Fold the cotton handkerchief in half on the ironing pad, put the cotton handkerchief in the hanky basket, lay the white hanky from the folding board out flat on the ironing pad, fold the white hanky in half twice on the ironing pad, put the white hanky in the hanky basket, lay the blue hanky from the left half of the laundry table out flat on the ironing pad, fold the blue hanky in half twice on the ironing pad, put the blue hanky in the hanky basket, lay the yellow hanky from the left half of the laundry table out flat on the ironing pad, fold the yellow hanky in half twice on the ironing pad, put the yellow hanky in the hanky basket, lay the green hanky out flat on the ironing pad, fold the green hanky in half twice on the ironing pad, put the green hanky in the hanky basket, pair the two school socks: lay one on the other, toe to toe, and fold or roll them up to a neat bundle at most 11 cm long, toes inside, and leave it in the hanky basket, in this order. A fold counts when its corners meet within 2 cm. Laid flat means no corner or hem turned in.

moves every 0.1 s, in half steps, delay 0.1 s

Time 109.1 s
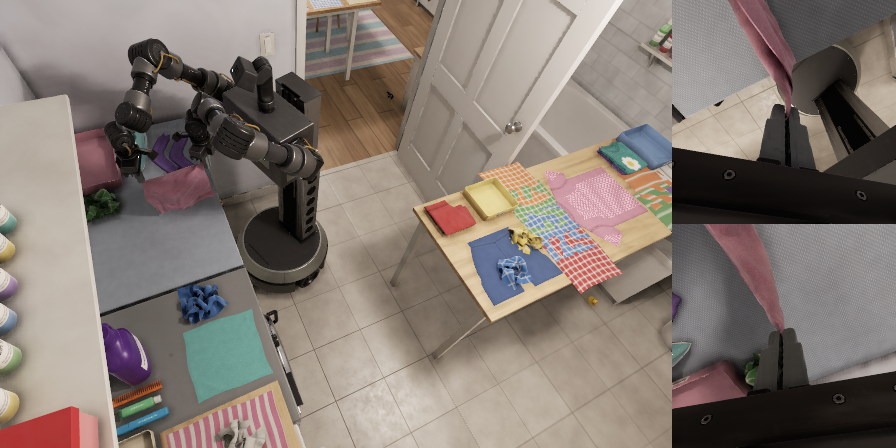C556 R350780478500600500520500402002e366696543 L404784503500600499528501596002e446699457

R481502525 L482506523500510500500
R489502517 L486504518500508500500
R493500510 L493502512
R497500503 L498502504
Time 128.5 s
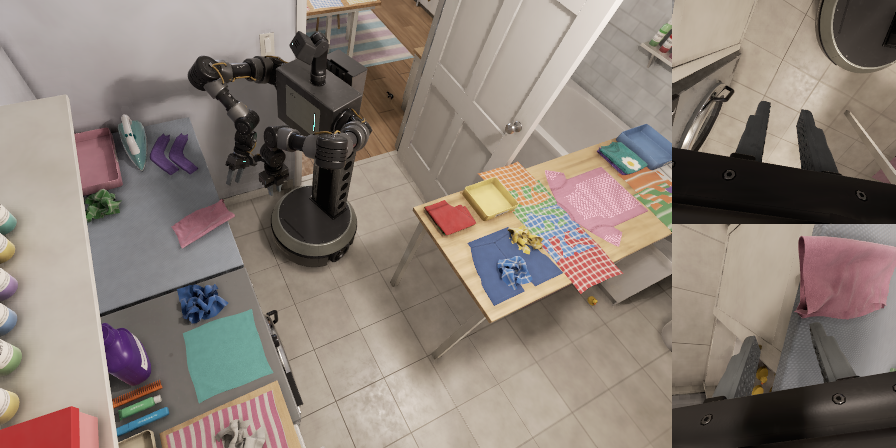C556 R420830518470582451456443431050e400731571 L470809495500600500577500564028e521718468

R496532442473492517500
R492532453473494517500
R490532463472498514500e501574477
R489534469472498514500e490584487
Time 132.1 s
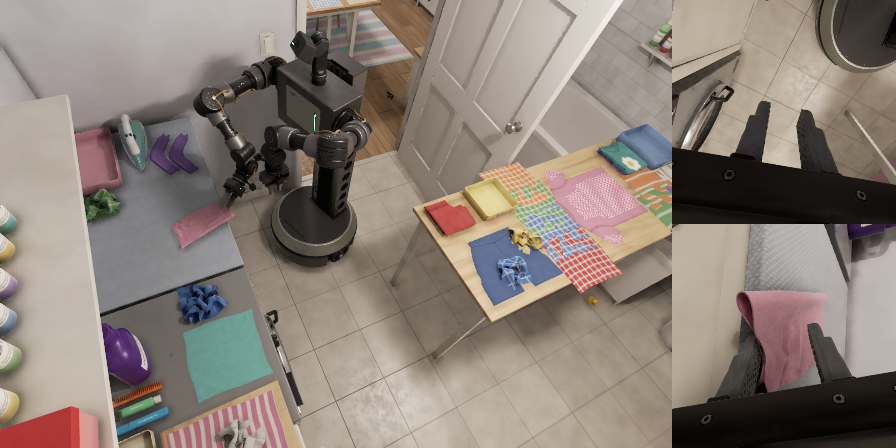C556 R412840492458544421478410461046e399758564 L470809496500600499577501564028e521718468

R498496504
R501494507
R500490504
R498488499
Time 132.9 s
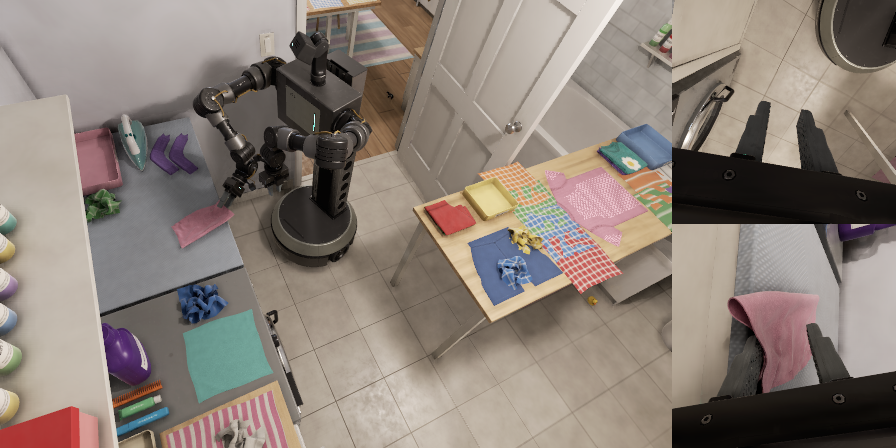C556 R411838490457541420481409464044e399758564 L470809495500600500577500564028e521718467

R499498497
hold
hold
hold
R500504500500500500492
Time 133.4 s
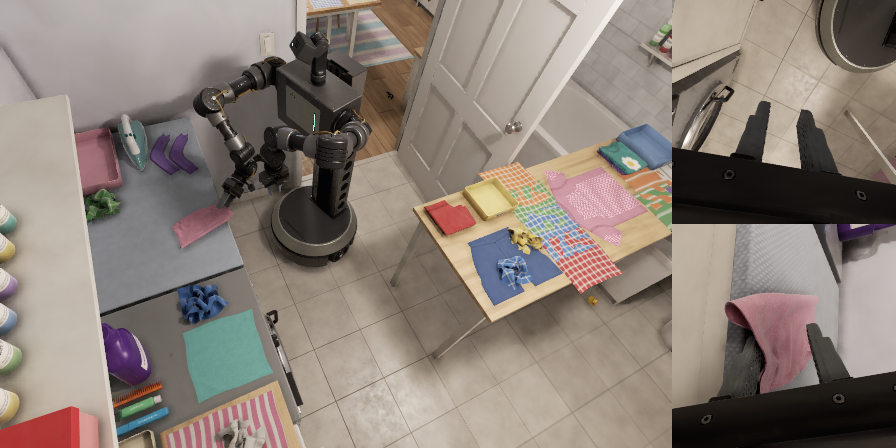C556 R411838490457541420481409464044e400757563 L470809495500600500577500564028e521718468

R500506500
R501508503
R500510504500500500492
R502512505
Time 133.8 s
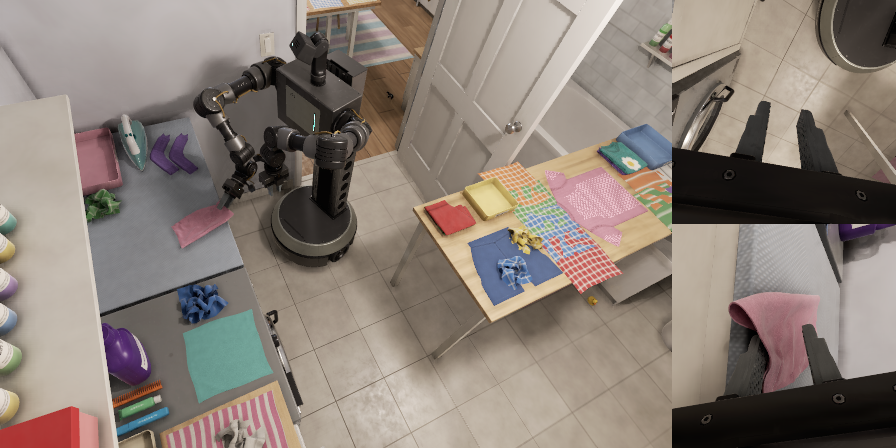C556 R411839490457541420481409464030e400758563 L470809495500600500577500564028e521718468

R502510505500500500492
R503510503
R503508503500500500492
R503508503
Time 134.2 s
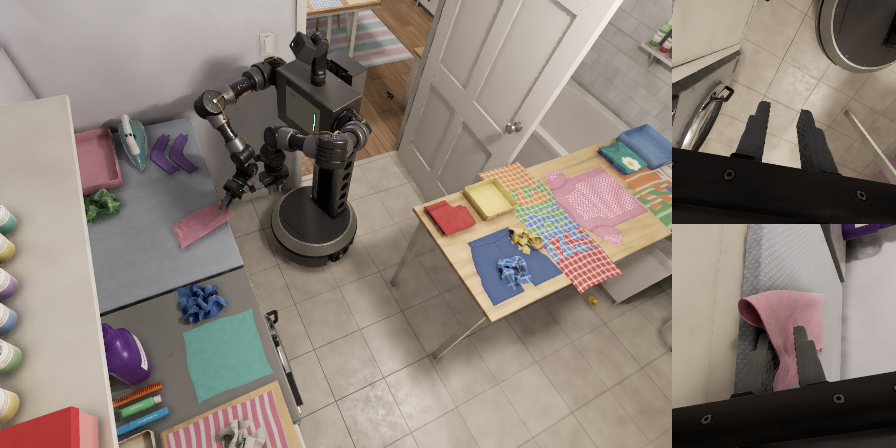C556 R412842491457541420481409464014e400759563 L470809495500600500577500564028e521718468

R501506503500500500495
hold
R500500500500500500497
hold
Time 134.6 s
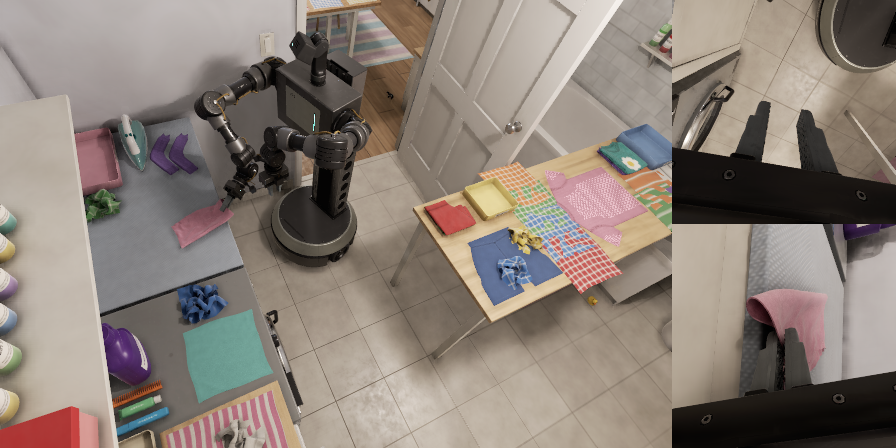C556 R412843491457541420481409464003e401760562 L470809495500600500577500564028e521718468

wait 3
R506500507
R511500511
R515502515
R517504516
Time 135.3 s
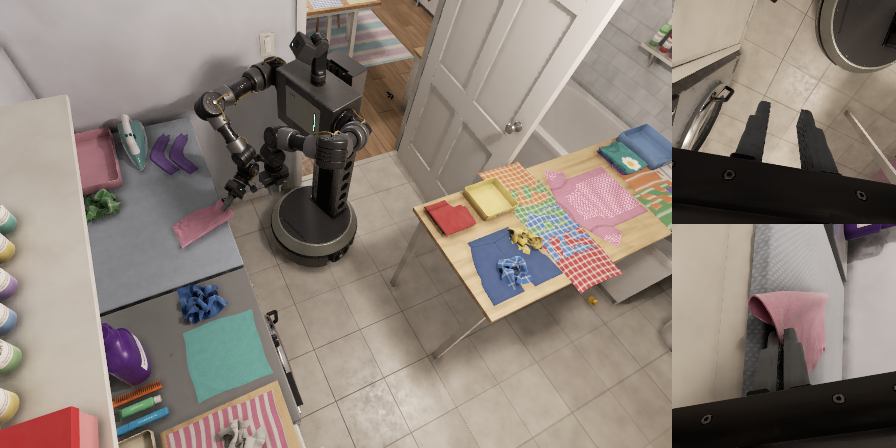C556 R413843492457541420481409464002e400761563 L470809495500600500577500564028e521718468

R515510515
R511512511500500500515
R505508504500500500513
R501500498500500500529
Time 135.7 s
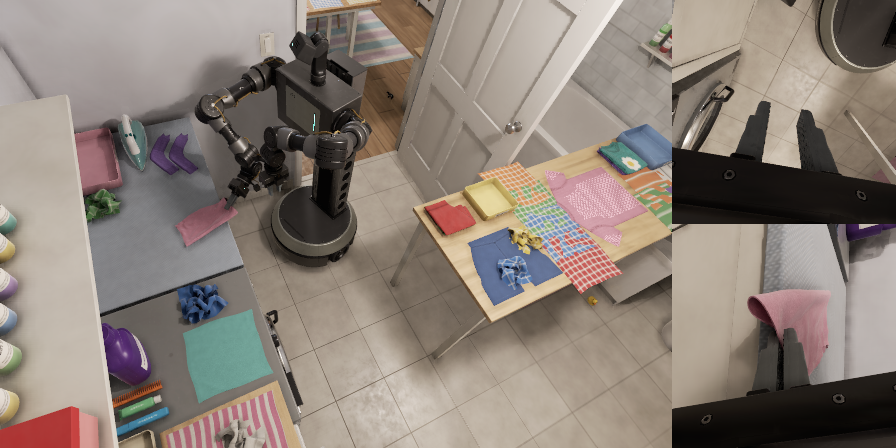C556 R416844495457541420480409464002e399766564 L470809495500600500577500564028e521718468

R498504495
R499510497500500500528
R501516498
R503518499
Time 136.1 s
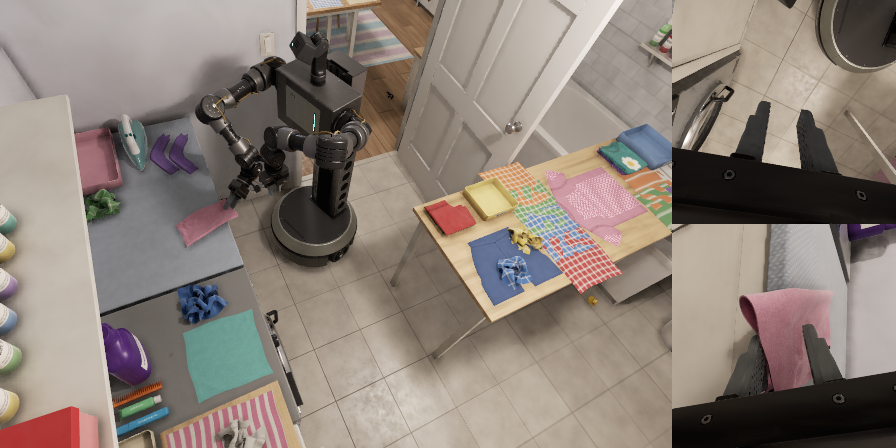C556 R416846494457541420480409464043e400766563 L470809495500600500577500564028e521718468

R503512499
hold
hold
hold
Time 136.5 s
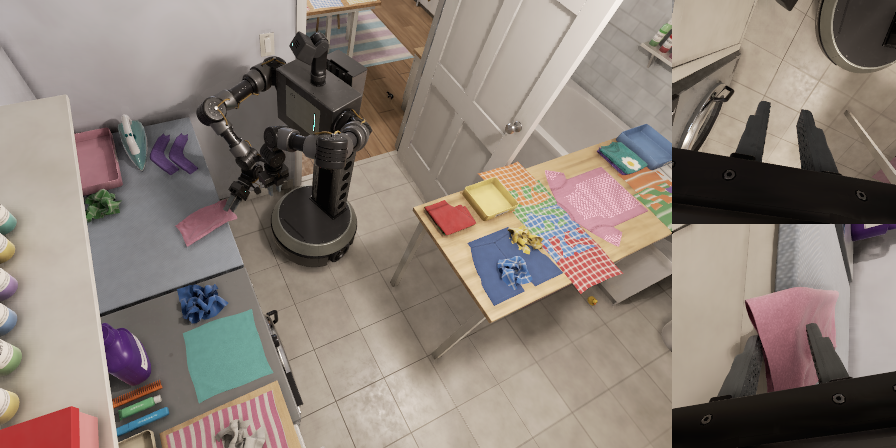C556 R416848494457541420480409464043e401767562 L470809495500600500577500564028e521718468

R499508502
R499516502
R498516495
R495510487
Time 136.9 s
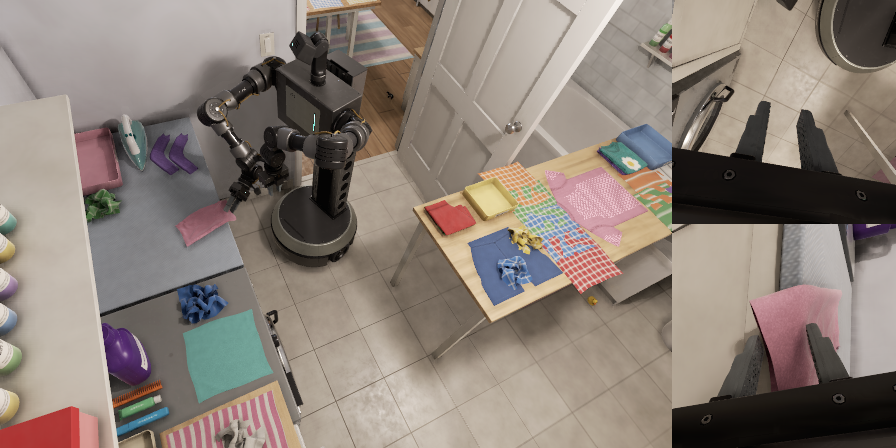C556 R416850494457541420480409464043e403767561 L470809495500600500577500564028e521718468

R493504482
R490498483e501492498
R494488489e486496507
R497480497e480498517
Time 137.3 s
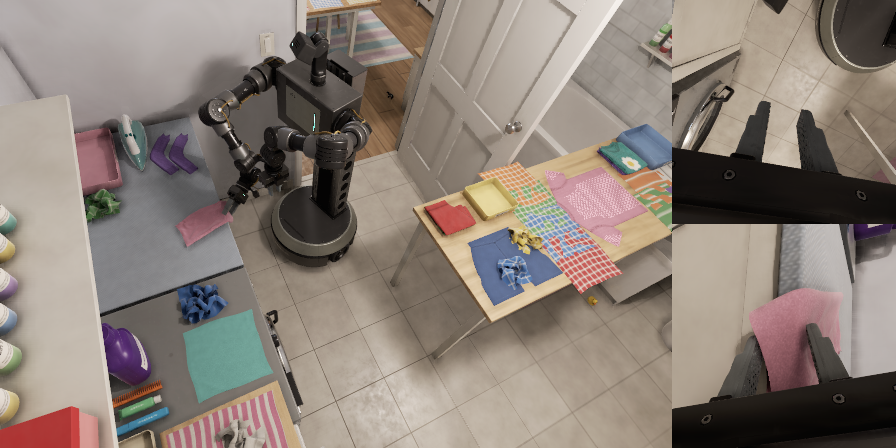C556 R414851491457541420481409464044e404766559 L470809495500600500577500564028e521718468

R499474502
R499472502
R500470500
R500474500
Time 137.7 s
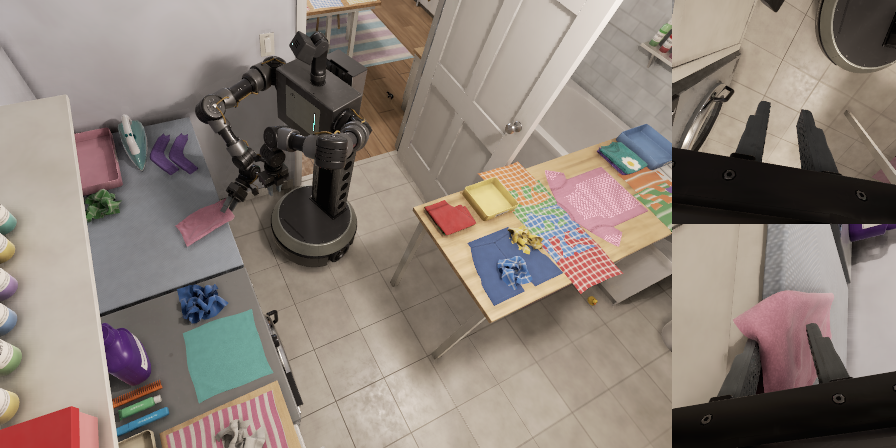C556 R414845491457541420480409464044e400765562 L470809495500600500577500564028e521718467

hold
R500496500
hold
hold
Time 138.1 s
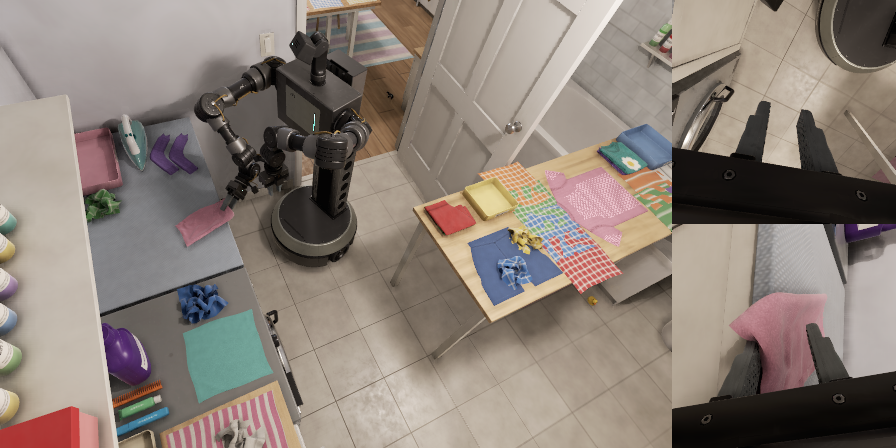C556 R414843491457541420480409464044e399764564 L470809495500600500577500564028e521718467

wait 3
R503498503
R506498507
R509498510
R509498508
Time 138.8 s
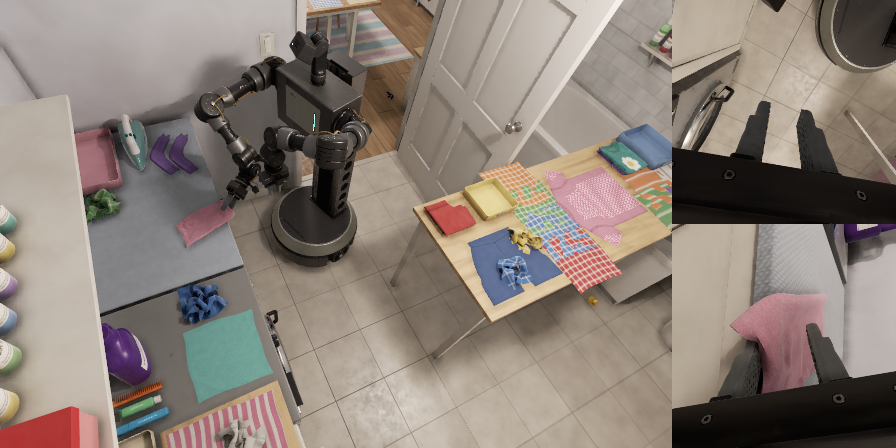C556 R415843491457541420480409464044e399764564 L470809495500600500577500564028e521718467

R509498508
R509498508
R508500508
R506500507
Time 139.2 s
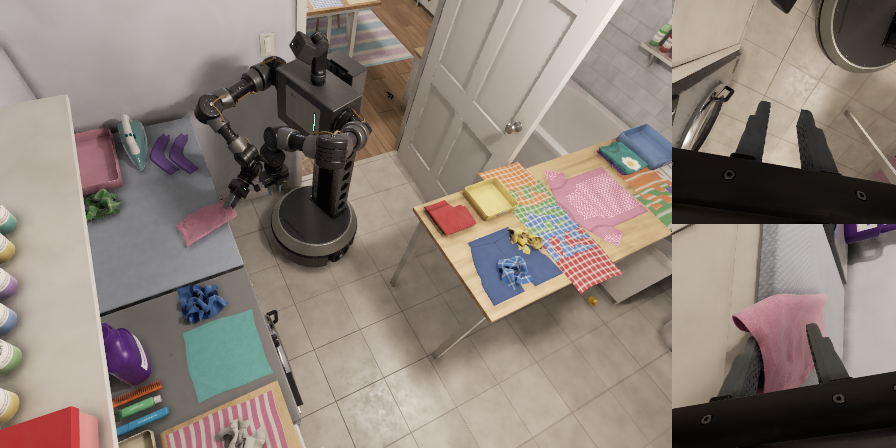C556 R417842493457541420480409464043e397767565 L470809495500600500577500564028e521718467

hold
hold
R502500501
hold
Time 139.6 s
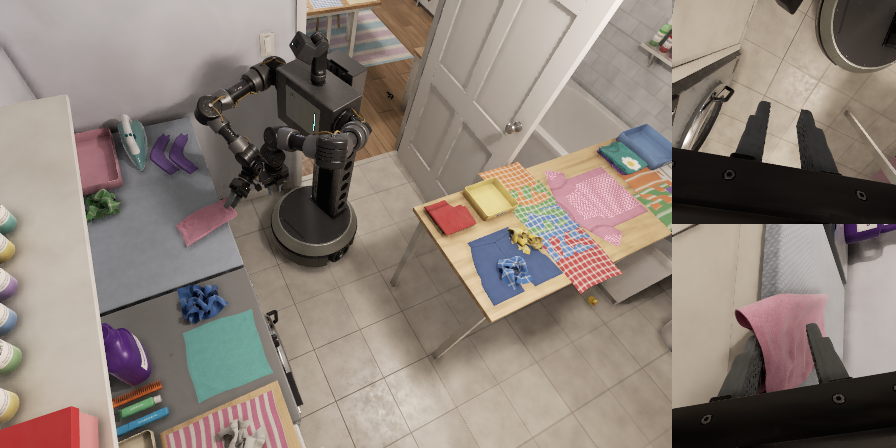C556 R417842494457541420480409464043e397769565 L470809495500600500577500564028e521718467

hold
hold
R503506503
R508512508
R509522508
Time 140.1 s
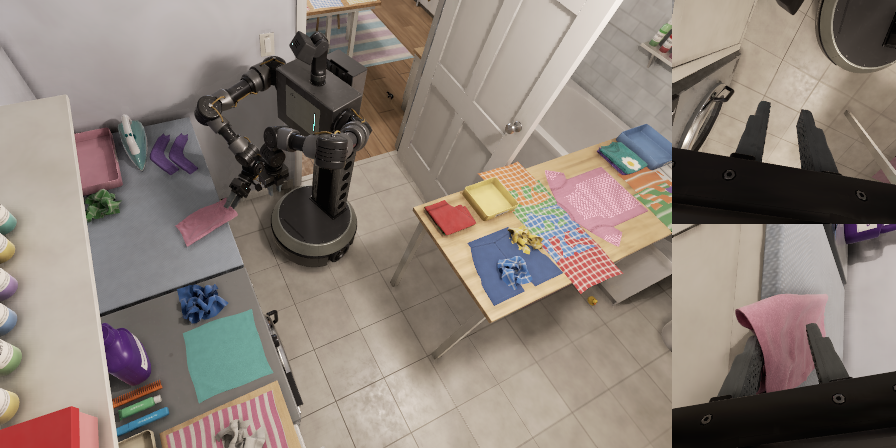C556 R418843494457541420480409464043e397770565 L470809495500600500577500564028e521718467

R507528505500500500510
R502530501
R499530497
R495530496
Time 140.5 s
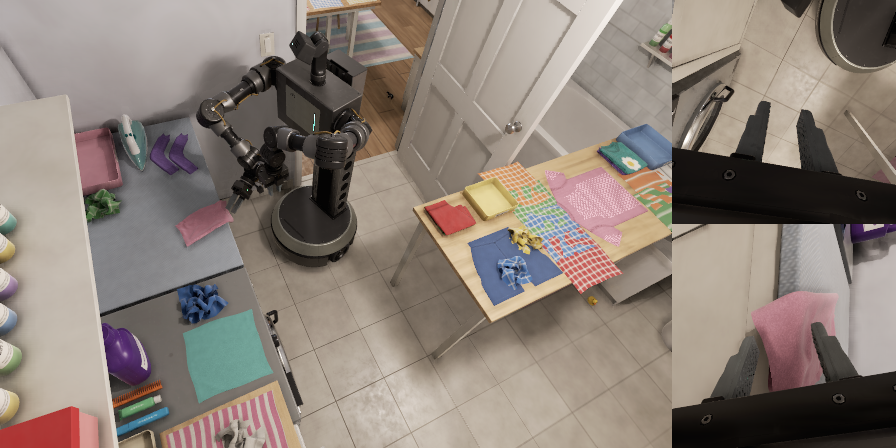C556 R419848495457541420480409464053e399772564 L470809495500600500577500564028e521718467

R497528497500500500506
R497520497
R500514500500500500500
R498506499
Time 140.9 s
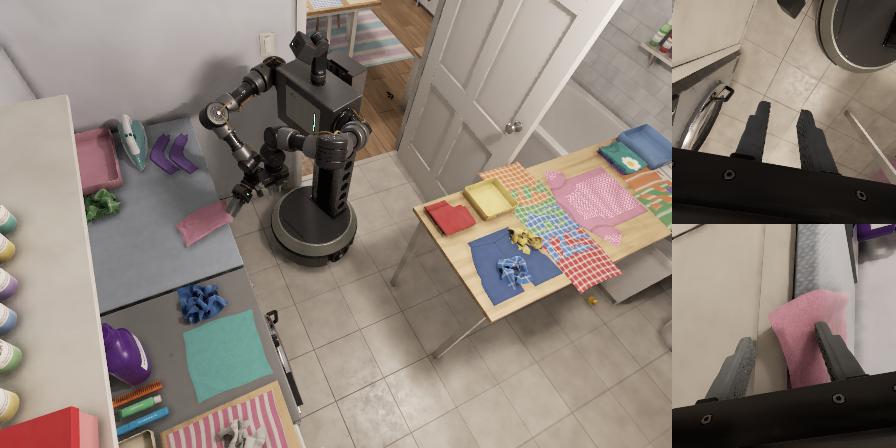C556 R418854494457541420480409464059e403771560 L470809495500600500577500564028e521718467

hold
hold
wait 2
R498496499500500500513
R497490497500500500524
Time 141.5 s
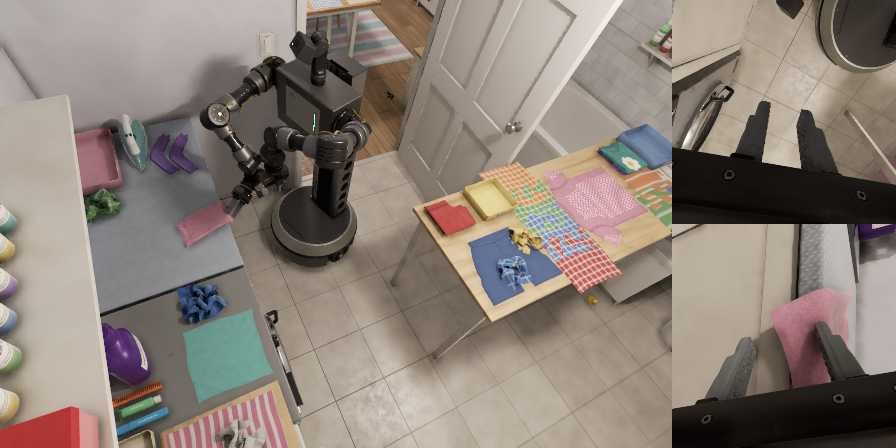C556 R418854494456541420481409464060e404772560 L470809495500600500577500564028e521718467

R498486495
R498486495
hold
hold
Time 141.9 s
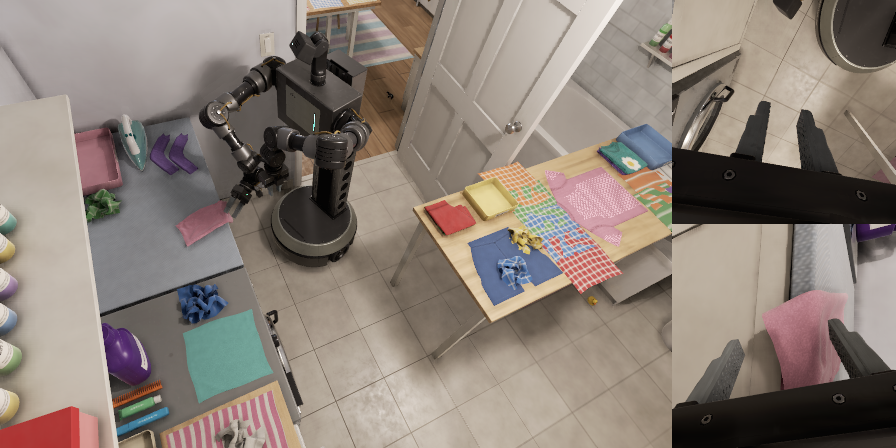C556 R418852493457541420480409464084e403770560 L470809495500600500577500564028e521718467

hold
hold
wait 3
R498498499
R489498491
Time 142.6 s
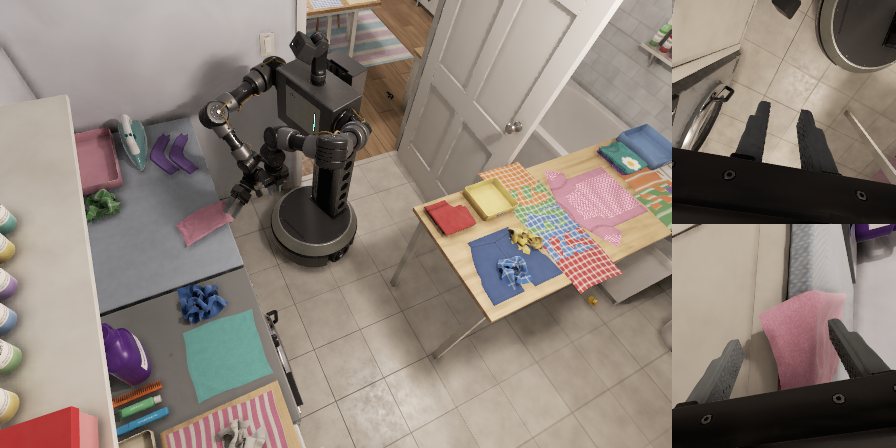C556 R418852493457541420481409464084e403770560 L470809495500600500577500564028e521718467

R478496484
R476494481e502478501
R477494484e492486508
R479492487e485492509
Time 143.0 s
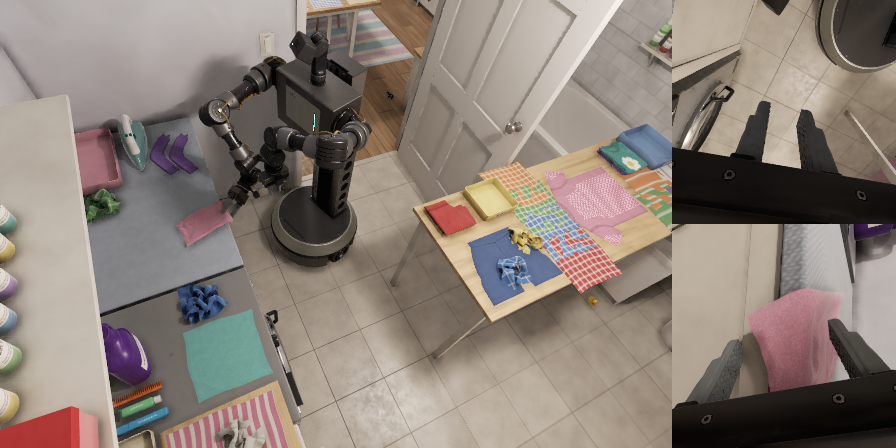C556 R414851490456541420481409464084e404766560 L470809495500600500577500564028e521718467

R487488490e486494512
R493486495e485496511
R498484499e484498513
R505484504e486500512
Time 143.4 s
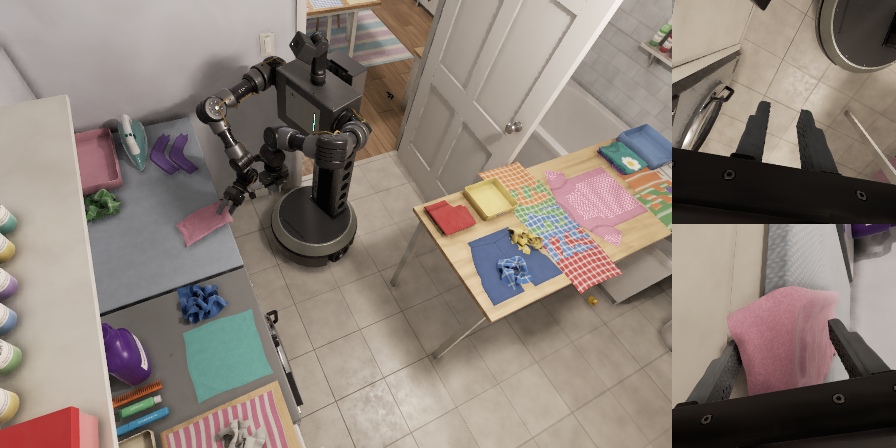C556 R411849488456541420481409464084e400765562 L470809495500600500577500564028e521718467

R509484508500500500492e488502508
R511484509e491502507
R509484510e490502509
R507486509500500500492e489504511
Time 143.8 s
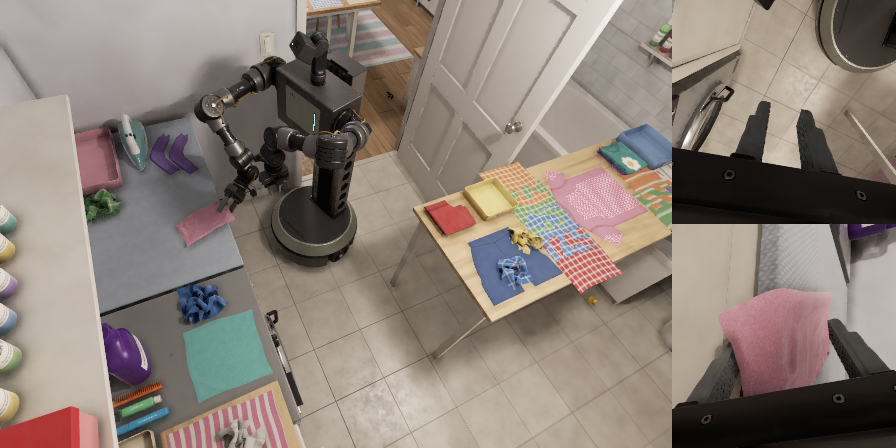C556 R412846490456541420480409464077e399765564 L470809495500600500577500564028e521718467

R507484509e487506510
R507488509500500500492e491506507
R506490507e493506506
R503496503500500500493e493504501
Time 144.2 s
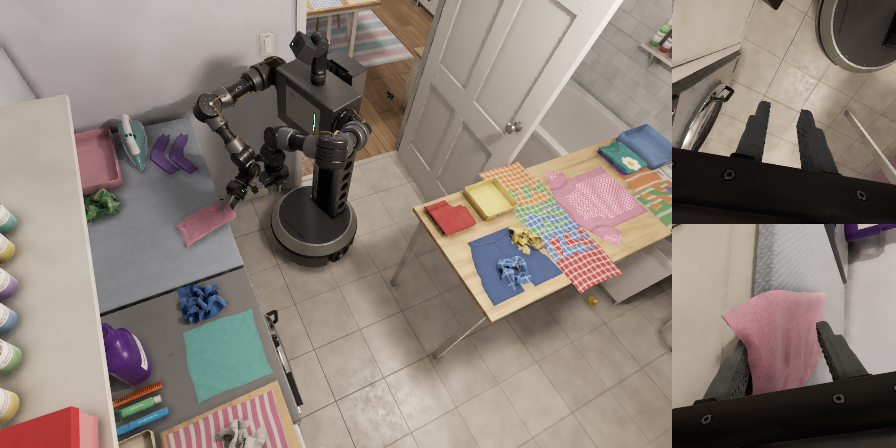C556 R414843492456541420481409464061e396767566 L470809495500600500577500564028e521718467

Re497502501
hold
hold
hold
hold
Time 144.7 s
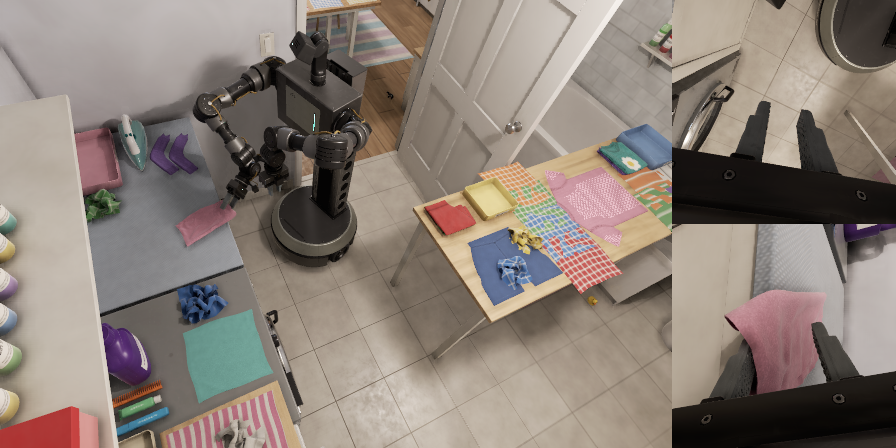C556 R414842492456541420481409464054e396767566 L470809495500600500577500564028e521718467

R503502503500500500492
R506506507
R505510509
R503512508500500500492
R504512506
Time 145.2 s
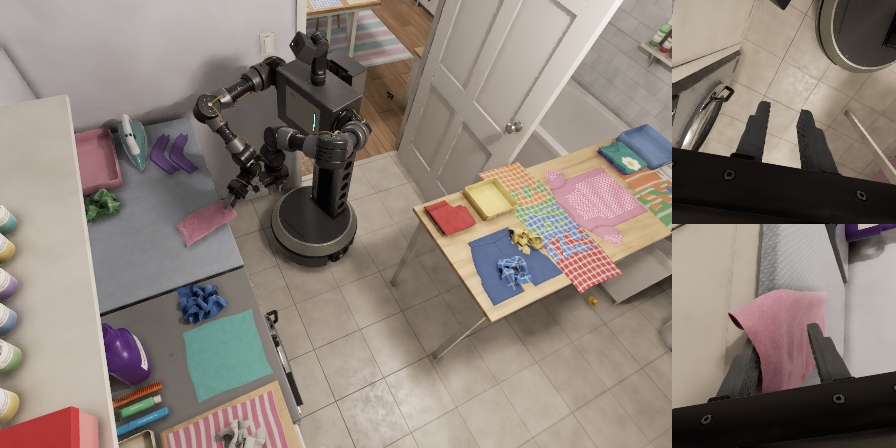C556 R415844493457541420480409464046e396768566 L470809495500600500577500564028e521718468

R504512506500500500492
R503510503
R502510505500500500492
R500510504
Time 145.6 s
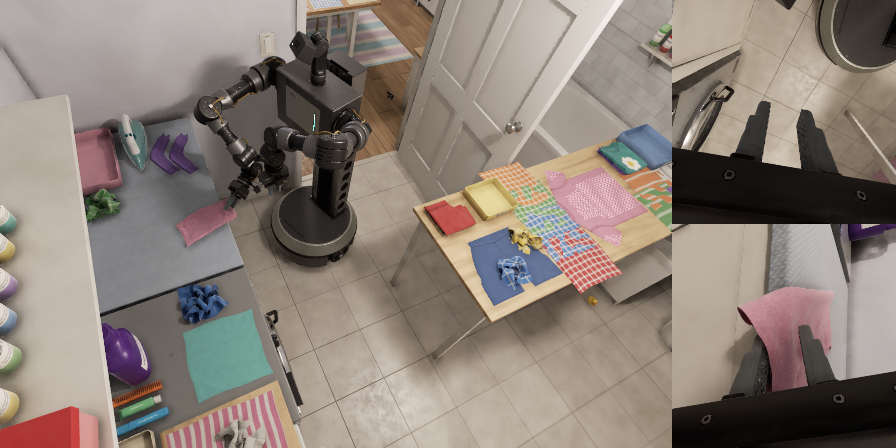C556 R416846494457541420480409464030e396769566 L470809495500600500577500564028e521718468

R500510504500500500492
hold
R502502501500500500494
hold
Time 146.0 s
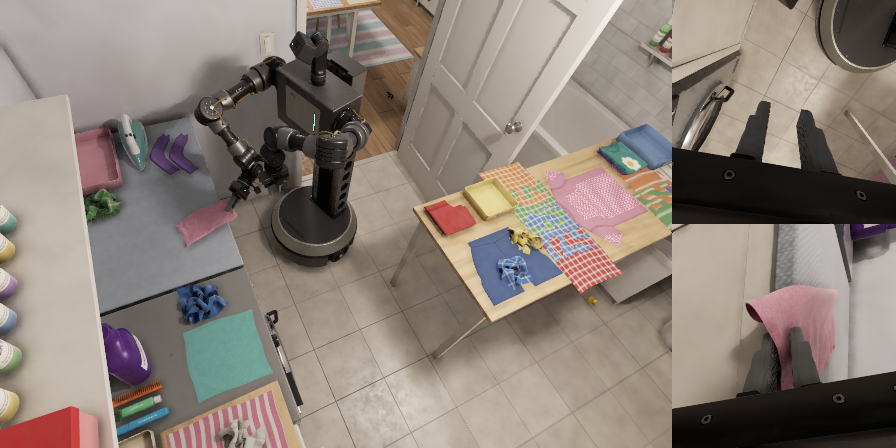C556 R416848495457541420481409464014e397770565 L470809495500600500577500564028e521718468

R500500500500500500497
hold
hold
hold
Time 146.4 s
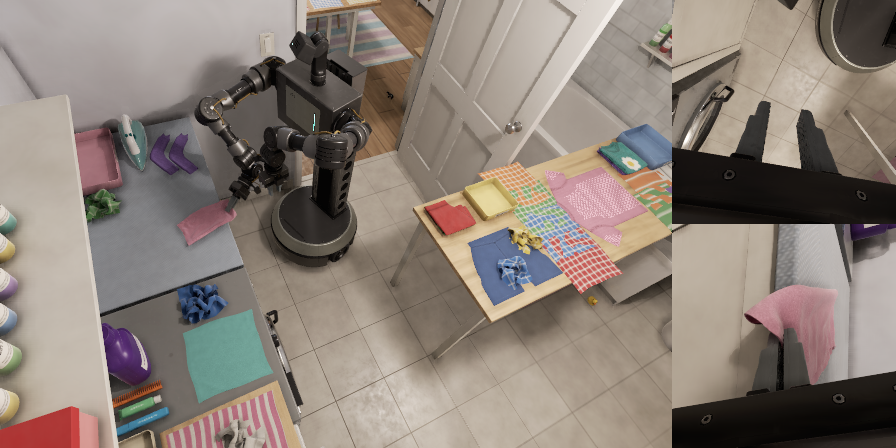C556 R416848495457541420481409464003e397770565 L470809495500600500577500564028e521718468

R498488499
R497478497503500499500
R493466495506500496500
R492460494509500495500e471498527
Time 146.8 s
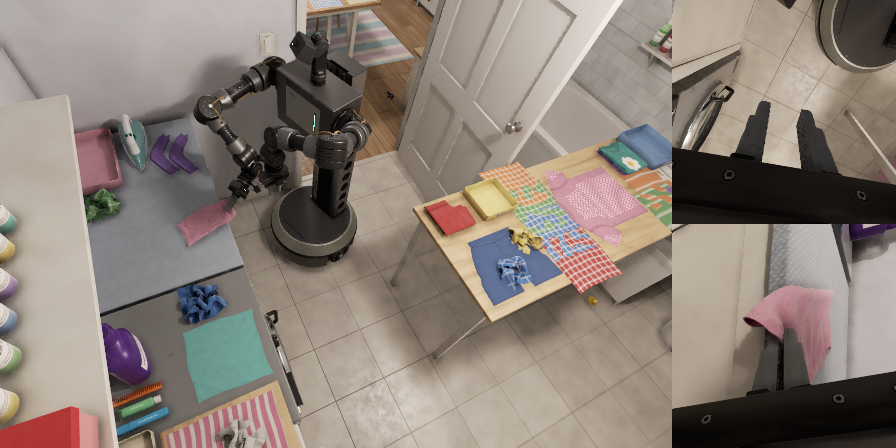C556 R416845494457542420480409463003e396769566 L470809495500600500577500564028e521718467

R490454493509500495500e474494526
R489456491509500495500e481488518
R488458488509500495500
R485460485510500496500
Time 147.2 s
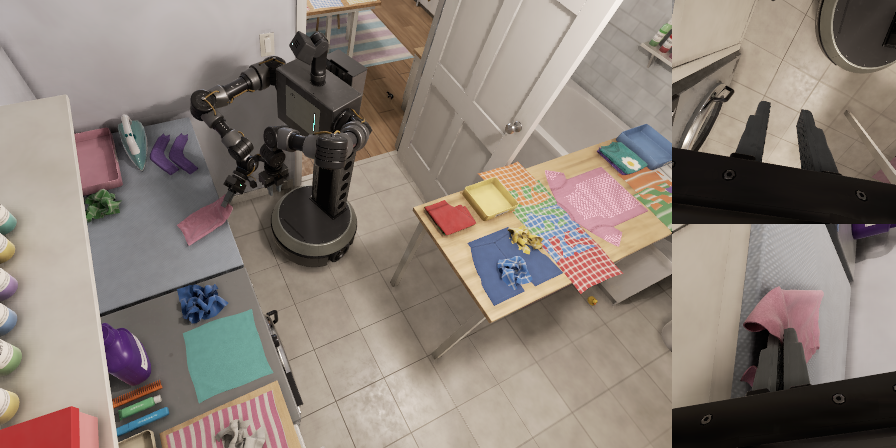C556 R413835492459550424476413457003e390767571 L470809495500600500577500564028e521718468

R484458482513500495500
R483460484514500493500
R484464487511500494500
R488468488509500493500
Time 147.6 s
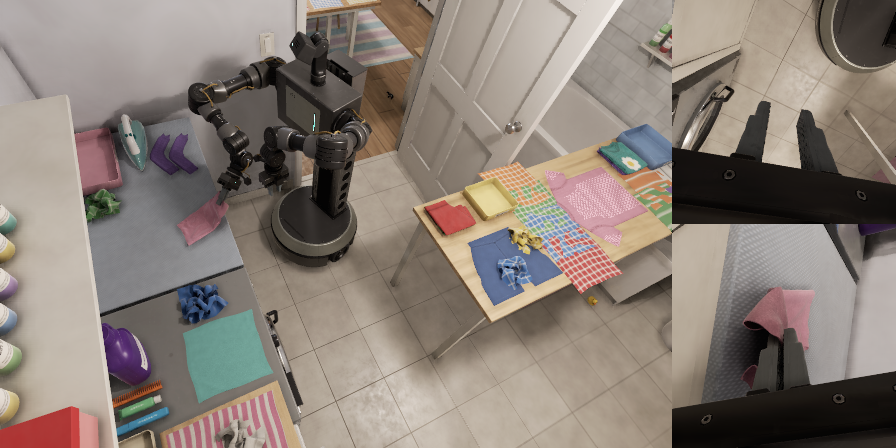C556 R410827489461558428473418449003e390759573 L470809495500600500577500564028e521718468

R491476492509500495500
R492482492
R497492497503500499500
hold
